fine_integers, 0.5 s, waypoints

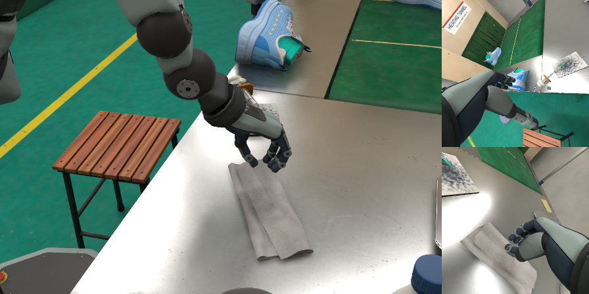R 438 -386 56, 1 -1 -100, 97 -25 1, 10, tips 14 30 102, 18 51 104, 3 55 104, -10 57 102. L 434 -49 235, 0 0 -100, -100 0 0, 81, tips 13 10 103, 18 -89 104, 3 -89 105, -11 -90 102. Camera 130 -946 543, 32 75 -58, 90 -43 -5
43758,-38633,5625,24691,19218,124,1029,1354,3039,10222,1751,5124,10362,346,5532,10435,-1039,5733,10203,43395,-4892,23543,-22219,22208,49,8060,1260,1029,10332,1775,-8900,10427,337,-8949,10526,-1057,-9013,10209

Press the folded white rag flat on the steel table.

45309,-35730,3408,24783,19282,103,2276,1289,2141,10454,1750,5752,10482,345,5736,10591,-1041,5726,10206,43387,-4883,23543,-22220,22210,24,8060,1260,1028,10332,1776,-8900,10427,337,-8949,10526,-1057,-9013,10209
